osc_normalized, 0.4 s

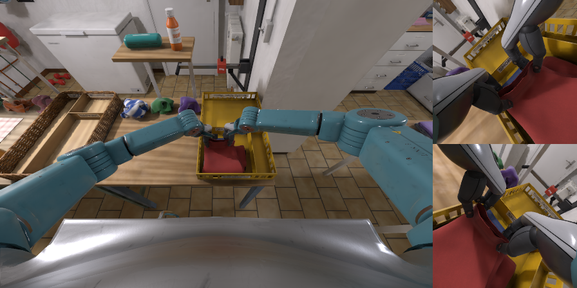R 481 -58 90, -24 6 -97, 93 29 -21, 3, tips 16 38 125, 21 58 126, 4 56 126. L 473 38 89, -23 -8 -97, -96 20 21, 0, tips 14 -38 124, 16 -54 125, 6 -45 63. Base. Head 0 57. Camera 105 0 661, 54 0 -84, 0 -100 0

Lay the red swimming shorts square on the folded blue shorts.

[0.161, 0.006, -0.160, -0.011, 0.046, 0.027, 1.00, 0.000, 0.000, 0.000, 0.000, 0.000, 0.000, 0.000, 0.000, 0.000, 0.143, 0.008, -0.160, 0.012, 0.059, 0.010, 1.00, 0.000, 0.000, 0.000, 0.000, 0.000, 0.000, 0.000, 0.000, 0.000, 0.000, 0.000, 0.000, 0.000, 0.000]
